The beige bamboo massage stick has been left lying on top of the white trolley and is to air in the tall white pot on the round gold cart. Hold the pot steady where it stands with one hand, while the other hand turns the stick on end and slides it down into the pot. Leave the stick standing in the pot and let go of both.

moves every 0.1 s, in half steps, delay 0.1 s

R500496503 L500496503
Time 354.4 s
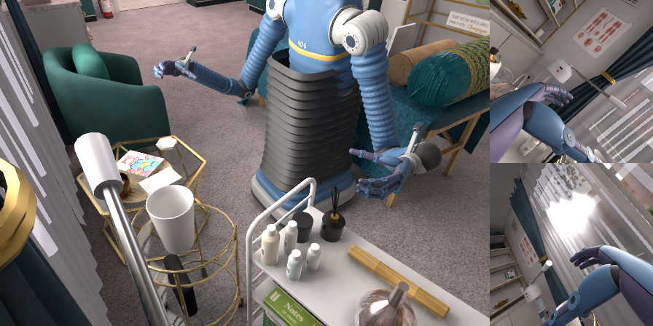C539 R434630553546498411419459459116t515473639i523611642m506611642r489611637e496710685 L569634412401493510510503599116t515527639i523389642m506389642r489389637e651712526

Rt500499500i500502499
Rt500493496i500509495m500505497r500502499
Rt500486492i500516490m500513492r500510495
Rt500480486i500519487m500520487r500518489
Rt501486488i500515488m500513489r500519486
Rm500511491r500511490
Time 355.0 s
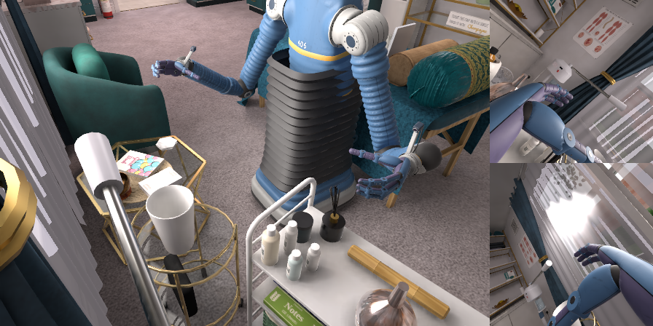C539 R433630553546498411419459459116t515455627i523630630m506628631r489626629e496710685 L569634413401493510510503599116t515527639i523389642m506389642r489389637e651712526

Rt500497496r500507494
hold
R502498501
R501506488 L509498494495500496500t500497501i500504500m500504500r500504500
R501516466501502498500 L520504483488502493500t500494502i500507500m500507500r500507500
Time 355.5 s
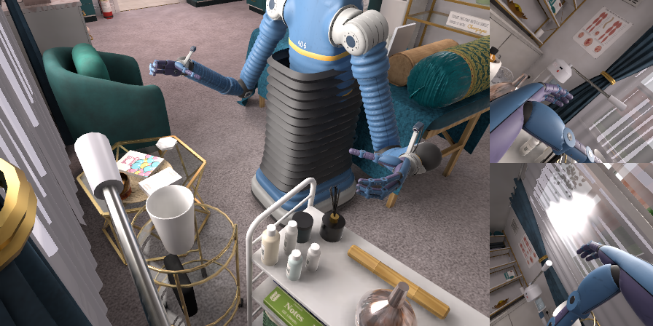C539 R434630553546498411419459459116t515451622i523635625m506635625r489636621e496710685 L570634412401493510510503599116t515527639i523389642m506389642r489389637e651712526

R503526442507504498500 L525508476481504488500t500491502i500510500m500510500r500510500
R504534428511508496500 L523508480475504484500t500490501i500510500m500510500r500510500
R504540418516512495500e505512444 L518504483471504478500t500492503i500510500m500510500r500510500
R505542414519514494500e517518420 L515504486468502476500t500491501i500510500m500510500r500510500
R504542411520516493500 L514504488468502476500t500492499i500510500m500511500r500510500
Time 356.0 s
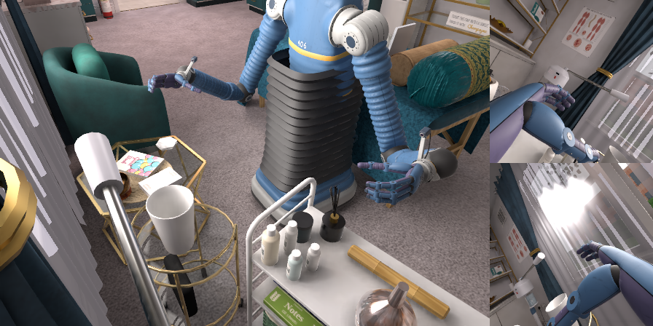C539 R434640535541505409415466460116t515451622i523635625m506635625r489636621e495712675 L575637407401511513515522596094t515514643i523405642m506405642r490405637e656709520

R503542410522516491500e518514416 L514504488470502477500t500495498i500505500m500505500r500505500
R504542408522516491500e491500438 L514506488471500476500t500496499i500504500m500504500r500504500
R503540410522516494500e476492452 L513506490469500474500t500496501i500503500
R504542411522516494500e473490450 L512508491469500474500t500486504i499510499m500505499
R504540411522514494500e468486446 L512508491470498473500t500501498i501500500m500501500
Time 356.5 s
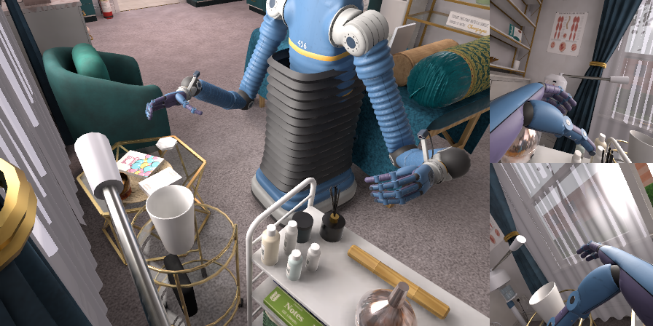C539 R434653509528520406408479468116t515451622i523635625m506635625r489636621e496714657 L579642403407536507524544587074t515504644i523415642m506414642r490413637e661705515

R504542408523514492500e465482444 L512512491472496474500t500504496i500497500m500499500
R504540408520516493500e459476442 L510512493472496474500
R504542408520516493500e453472442 L509514492473496472500t500499499
R504542408522516494500e446466439 L509514492474496471500t500494502i500503500m500502500
R502538411522514494500e437456440 L508514493474494471500t500486504i500509500m500504500
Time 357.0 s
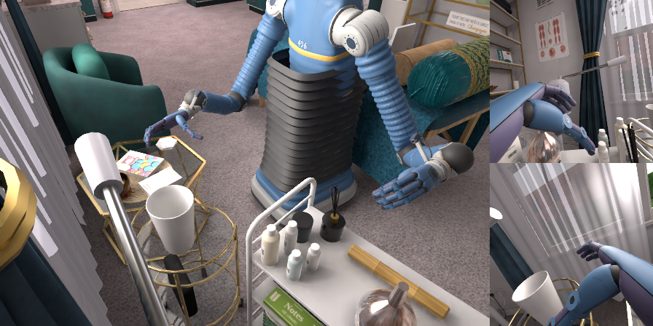C539 R435667484518536409403492478116t515451622i523635625m506635625r489636621e486708642 L582647399419558493534557574075t515504642i523414642m506414642r490413637e667701513

R502536417520514493500e432448444 L508516493474494471500t499500500i500499500m500499500
R502532427516512495500e449456444 L508518493476494469500t500505498
R502528437512508497500e483476440 L508520493476492469500
R502524447507504498500e505490444 L505522494477492468500
R501516458504502498500e511494456 L505522494480492467500
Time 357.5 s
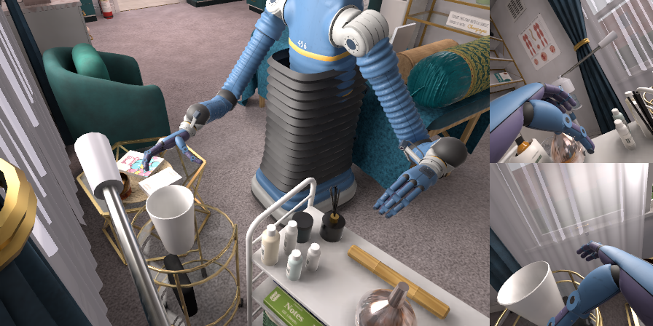C539 R435677464511549413401499487116t515451622i523635625m506635625r489636621e473698627 L585655395439575473547561563074t515503642i523414642m506414642r490413637e674697514

R501510476e509494472 L504522495481492468500
R502502491e504498485 L504524495482490467500
R500498500e502500494 L502524494484490465500
Re501500496 L500526493484492465500
L500528493486492465500
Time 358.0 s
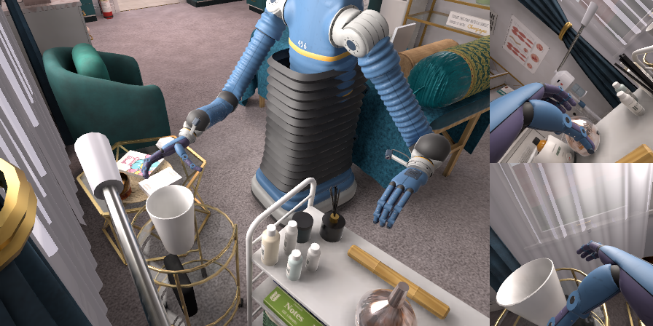C539 R435680459511550414401500487116t515451622i523635625m506635625r489636621e475697621 L587662392467584456561554558074t515503642i523414642m506414642r490413637e678694513

L502530491490492463500
L500528493492492461500
L500530493493494462500
L499530492496494462500
L499530492497496460500
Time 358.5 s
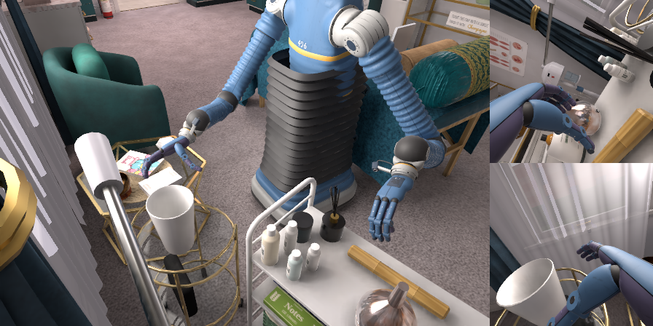C539 R435680459511550414401500487116t515451622i523635625m506635625r489636621e475697621 L589672389500586448573536559074t515503642i523414642m506414642r490413637e680691509

R502496501 L498530493499496462500
L498528493502498464500
L499526492502500467500
L500528493503500472500
L501530496504500478500
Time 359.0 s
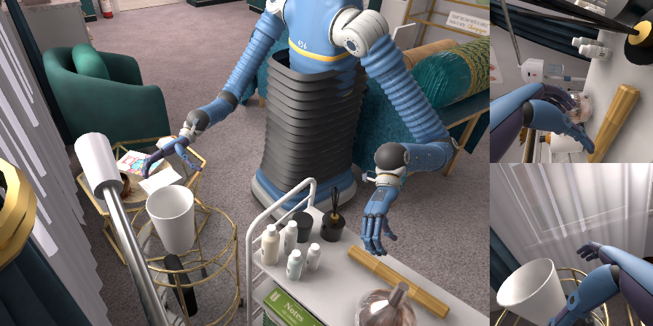C539 R435680458511550414401500487116t515451622i523635625m506635625r489636621e475697621 L590681386529581449579510560074t515503642i523414642m506414642r490413637e682684498

L500532493505502484500
L502524494502502491500
L501508498
L500498503500500500500
hold
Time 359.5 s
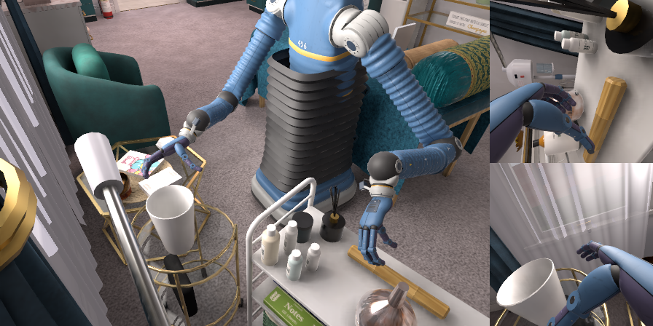C539 R435680459511550414401500487116t515451622i523635625m506635625r489636621e475697621 L591687384537579450580500560074t515503642i523414642m506414642r490413637e683681494

hold
hold
R500496503
R500492503 L500492503
L502490504
R500494503
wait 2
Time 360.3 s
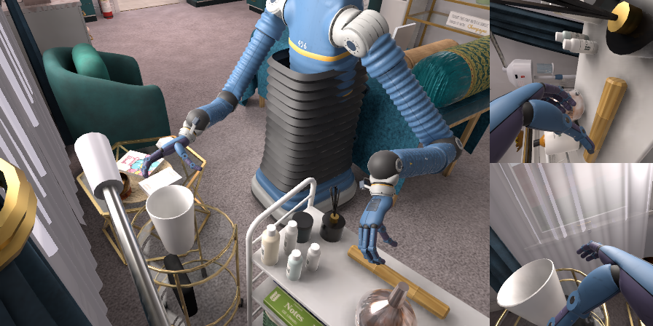C539 R435679459511550414401500487116t515451622i523635625m506635625r489636621e475697621 L591686385537579451580500560074t515503642i523414642m506414642r490413637e683681494

Le492508501
Le469534514
Le444560528
Le428570533
Le422570534
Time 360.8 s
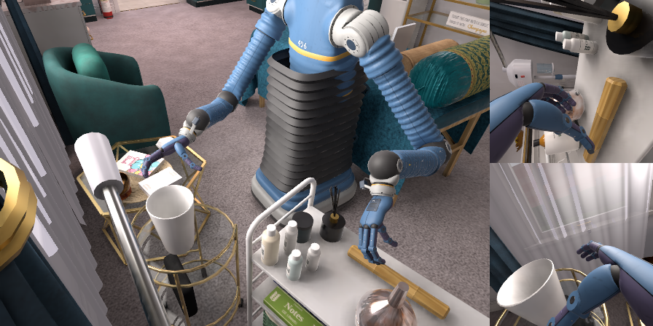C539 R435679459511550414401500487116t515451622i523635625m506635625r489636621e475697621 L591686385537579451580500560074t515503642i523414642m506414642r490413637e677688497

Le418566533
Le413560532
Le410556530
Le406552529
Le402546527
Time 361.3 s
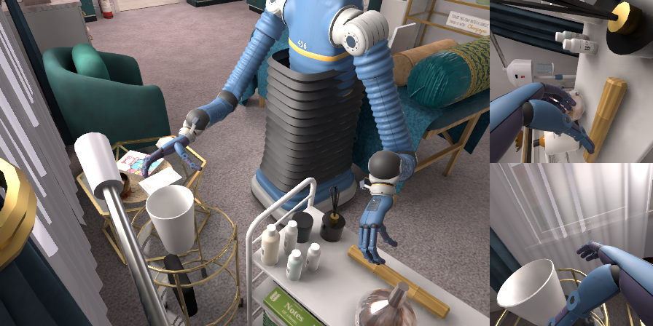C539 R435679459511550414401500487116t515451622i523635625m506635625r489636621e475697621 L591686385536579451580501560074t515503642i523414642m506414642r490413637e655704506

Le401540526
Le398536523
Le397530520
Le396524519
Le394518518
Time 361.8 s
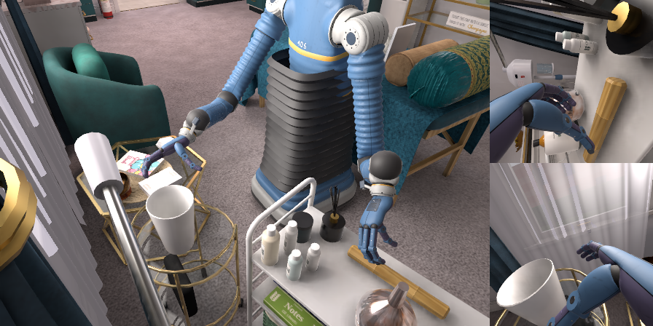C539 R435679459511550414401500487116t515451622i523635625m506635625r489636621e475697621 L591686385536579451580500560074t515503642i523414642m506414642r490413637e629715513

Le394514515
Le393508512
Le392504511
Le391498508
Le392492507
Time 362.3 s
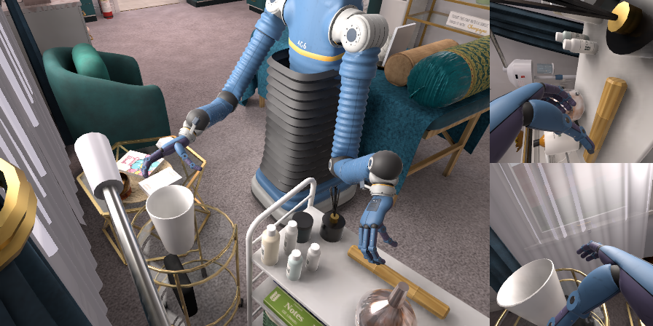C539 R435679459511550414401500487116t515451622i523635625m506635625r489636621e475697621 L591686385536579450580501560074t515503642i523414642m506414642r490413637e601718517

Le394486505
Le395480504
Le396476502
Le398472499
Le401468498
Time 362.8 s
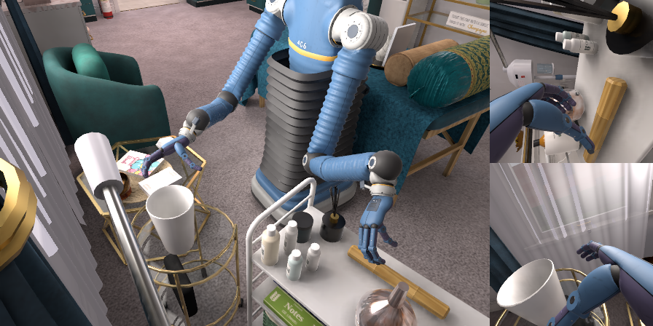C539 R435679459511550414401500487116t515451622i523635625m506635625r489636621e475697621 L591687385536579450580501560074t515503642i523414642m506414642r490413637e572714518

Le404462495
L500494500e405458494
Le408454493
Le410450490
Le413446490
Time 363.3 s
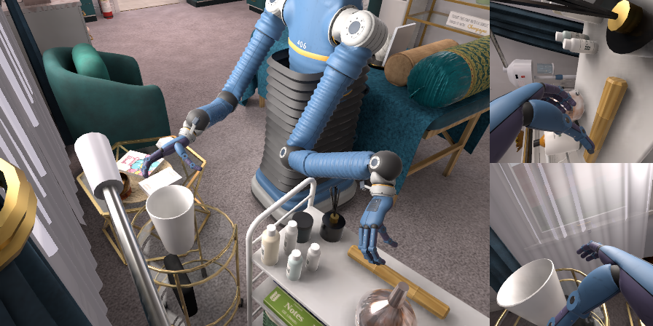C539 R435679459511550414401500487116t515451622i523635625m506635625r489636621e475697621 L591687385536579450580501560074t515503642i523414642m506414642r490413637e547704516

Le417442488
Le418438486
Le423434482
Le428432483
Le432428481
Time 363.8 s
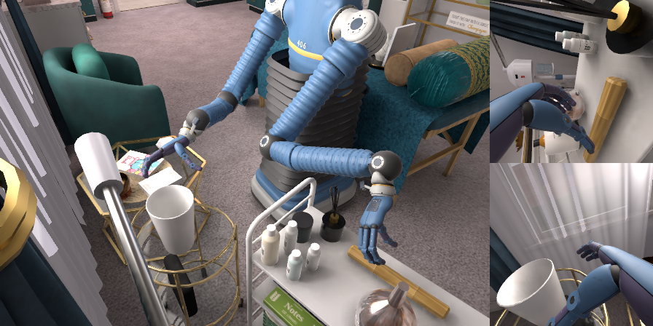C539 R435679459511550414401500487116t515451622i523635625m506635625r489636621e475697621 L591687385536579450580501560074t515503642i523414642m506414642r490413637e525688511

Le436426479
Le440424477
Le442420477
Le453428480
hold
